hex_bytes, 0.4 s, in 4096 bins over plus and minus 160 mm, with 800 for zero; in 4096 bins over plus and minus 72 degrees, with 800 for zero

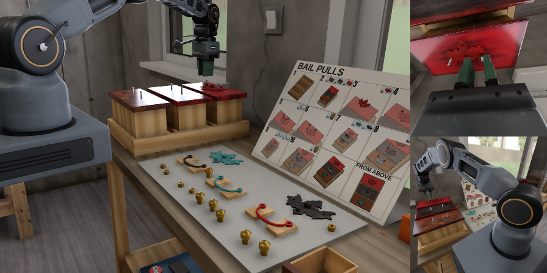R 1 174 1220, 0 100 0, -52 0 85, 21. Base. Camera 376, 0 32 95, 100 0 0

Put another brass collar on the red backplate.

B5A4FC73D7FF7FE80EC45800800800
